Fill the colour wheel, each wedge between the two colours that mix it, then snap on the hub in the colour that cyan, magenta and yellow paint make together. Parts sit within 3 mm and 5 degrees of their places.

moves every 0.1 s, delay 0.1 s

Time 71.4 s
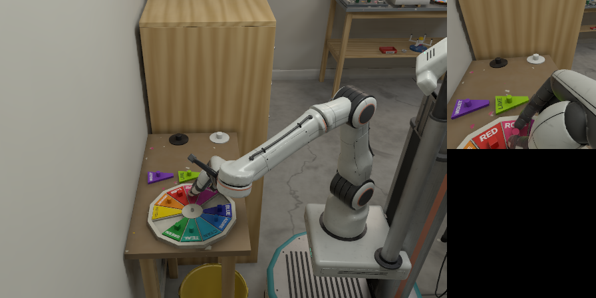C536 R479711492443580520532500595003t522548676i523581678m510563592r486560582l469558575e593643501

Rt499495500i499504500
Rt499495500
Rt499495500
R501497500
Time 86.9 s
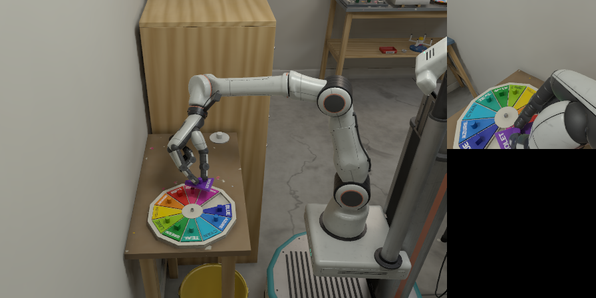C536 R483700492539577449416507446000t521552677i523581678m510564589r485561580l468560572e583646520

R510500487499472498500
R511500487500472497500
R512500487500472497500t502511497
R512503487500473498500
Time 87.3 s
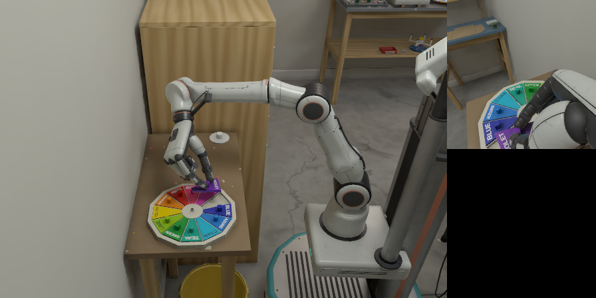C536 R488700487557576470446508416000t521552677i523581678m510564589r485561580l468560572e568653520

R510508489500478498500
R508512492500484498500
R505513496500490498500
R503511498
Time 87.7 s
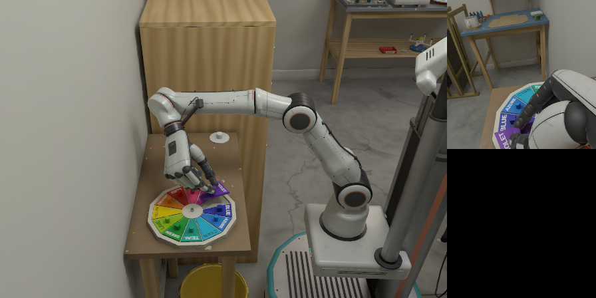C536 R493704484565576492478509403000t521552677i523581678m510564589r485561580l468560572e557659516

Rt502509497i501491497
R501501500t502506498i500494498
Rt502504499i500496499m500500501r500500501l501499501
Rm500499503r500499502l501499502
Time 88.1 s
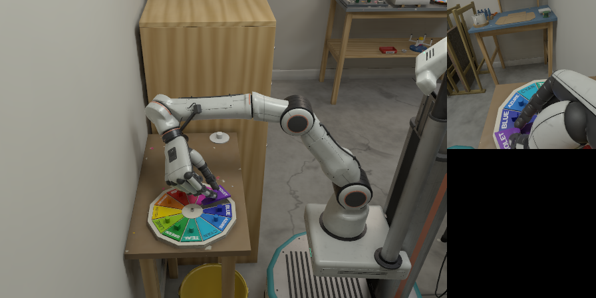C536 R493706483566575493479509403000t522551676i523581678m510564589r485561580l468560572e557660516

R502500500t501505499r500499502l501499502
R503502499499502500500i501495498m499500503r500499502l501499502
R503505499498503500500
R501506500
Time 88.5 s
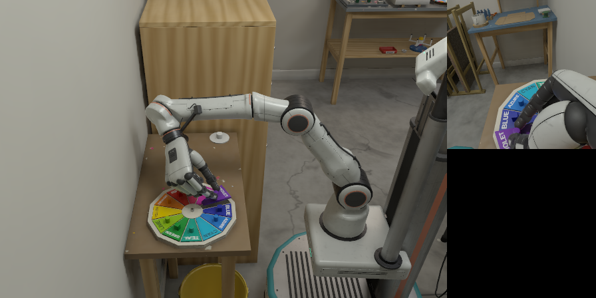C536 R493707483566575492478509403000t523551677i522582678m509563592r486560582l469558575e558659516

R500506500499501501500
R499504499499500502500
R499502499498500504500t500503499i500497499
R501502501496500506500t500501500i500499500
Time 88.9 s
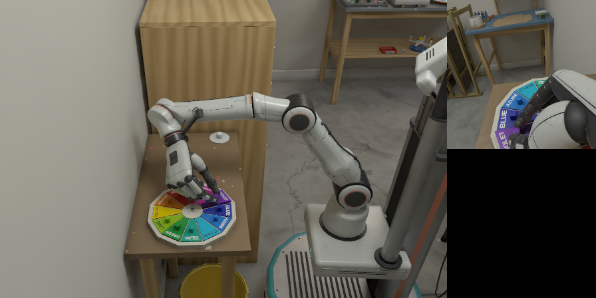C536 R493710482565575489477506403000t522551677i523582678m509563593r486560583l469558575e558659516

R503502502495500507500t500499500i500501500
Rt501498500i500501500
Rt501498500i500502500
Rt500497500i499503500
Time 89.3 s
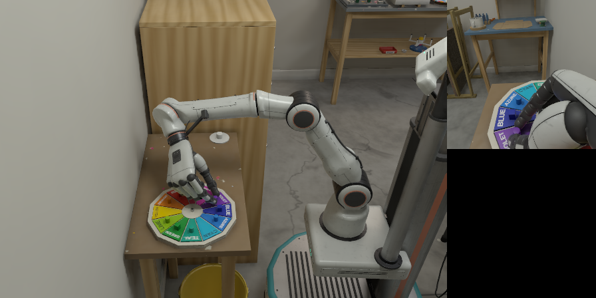C536 R493711482559580486477500403003t522549677i523583678m509563593r486560583l469558575e561656517

Rt499496500i499504500
R501499501t500496500
Rt500496500i500501500
hold
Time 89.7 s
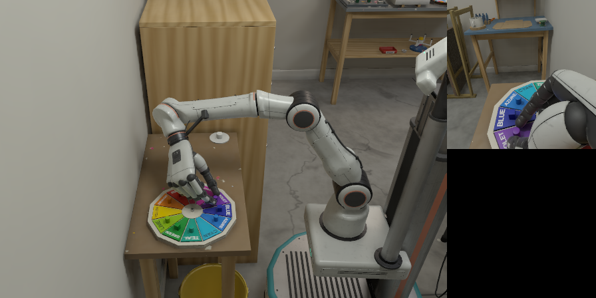C536 R493711483559580486477500403009t523545677i522587678m509563594r486560583l469558575e561656517

R501498500t500501500
R501493500
R501486501t499500500i500502500m500500503r500499503l500499502
R498480511501503505500t499494500i499507500m500498506r500498507l501498506
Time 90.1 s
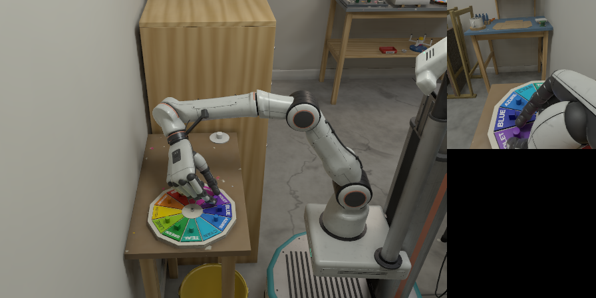C536 R493709482559580486477500403009t523545677i523586678m509563594r486559583l469558575e562656517

R494477524502507510500t499491500i499510500m500498506
R490480537504510515500m500499507r500499506l501499505
R487489544506512518500m500499504r500500503
R486494547508513520500m500500503r500500503l500500503
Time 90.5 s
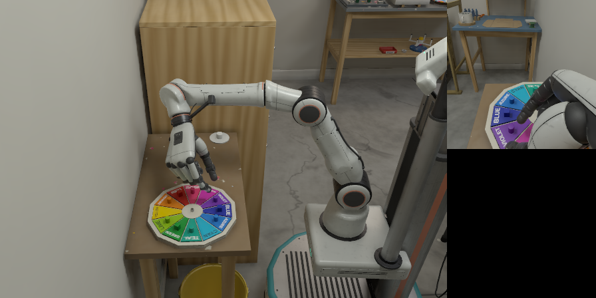C536 R488702494543589484466499406021t521537677i522596678m509561602r486557591l470555582e571651520

R487497547510513520500m500501502
R486498548511513520500m500501502
R486499546511513520500
R486499546513513519500
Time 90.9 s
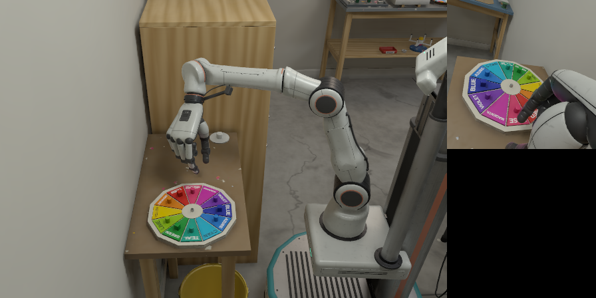C536 R480701515513599491448500415022t521536677i522597678m509562605r486557594l470556585e584645521

R486499545514513519500
R485500545515513518500
R485501544515513517500
R484501543516513516500
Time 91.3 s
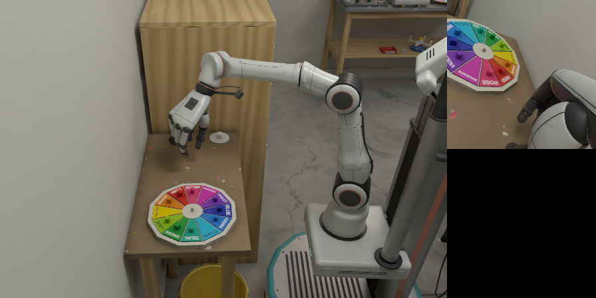C536 R472701536488599511432500427022t521536677i522597678m509562605r486557594l470556585e595642519

R484501542517513516500
R484502542518513515500
R484504542518513514500
R484508538517512512500
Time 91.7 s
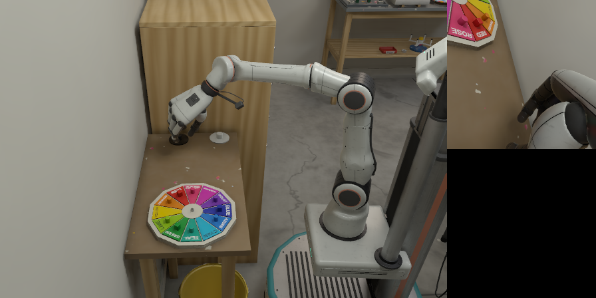C536 R465701554475591534420500440022t521536677i522597678m509562605r486557594l470556585e600642517

R486513533516510510500
R490516523512507507500
R496516511507503504500
R499511503
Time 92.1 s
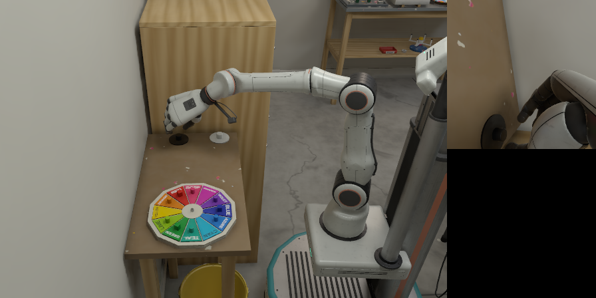C536 R459706570470578555412500453022t521536677i522597678m509562605r486557594l470556585e601641517

R500505500502500501500
hold
hold
hold
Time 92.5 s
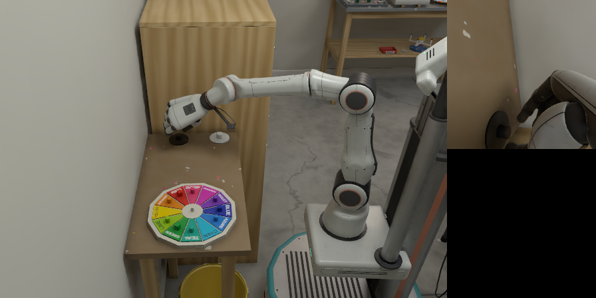C536 R458708571469575558411500454022t521536677i522597678m509562605r486557594l470556585e601641517

hold
R501500499
hold
hold
R501504500
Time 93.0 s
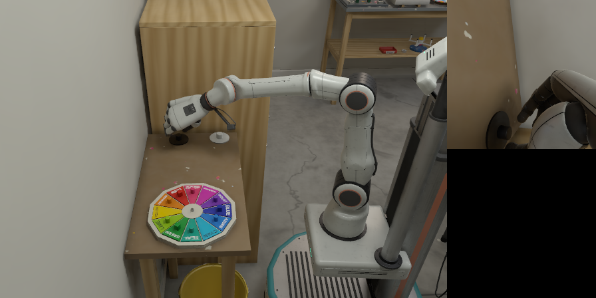C536 R458709570469575558411500454022t521536677i522597678m509562605r486557594l470556585e601641517

R502508501t500504500i500497500
R502510502500500501500t500506500i500495500
R501508501
R501506500t500505500i500495500
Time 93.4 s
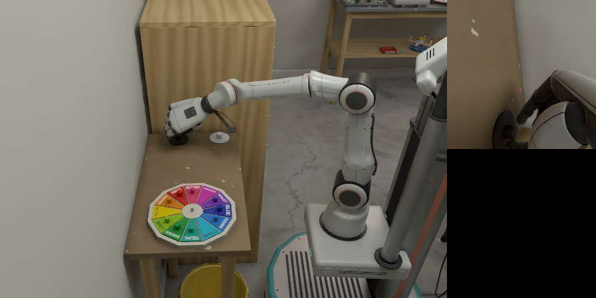C536 R459712571469575558411499454016t521540677i522594678m509562605r486557594l470556585e601641517

R501503499t500504500i500495500
Rt500505500i500495500
Rt500505500i500494500
Rt500505500i500494500
